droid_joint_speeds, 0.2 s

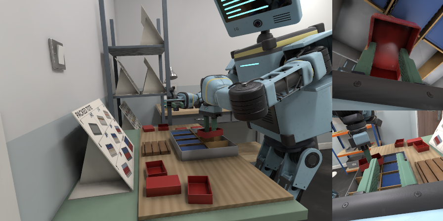R joints 50 50 -43 95 -33 62 -88, 449 -154 192, -4 100 0, 100 4 0, 31. L joints 84 25 -82 120 -106 99 -67, 340 63 97, 0 1 -100, 36 -93 -1, 40. Torso joints 490. Base. Camera 610 909 344, -8 -98 -16, -99 9 -5

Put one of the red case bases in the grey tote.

[0.00, 0.00, 0.00, 0.00, 0.00, 0.00, 0.00, 0.72, 0.05, -0.53, -0.11, -0.28, -0.03, -0.05, -0.40, 0.60, 0.000, 0.000, 0.000, 0.00]
